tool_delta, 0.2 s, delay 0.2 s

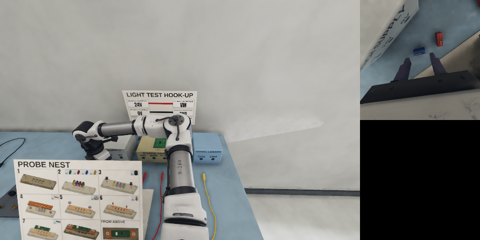R -363 541 380, 0 100 0, 85 0 -52, 50. Base. Camera 608, 0 57 82, 100 0 0

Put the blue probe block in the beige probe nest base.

R503510508500500499540 B500500500
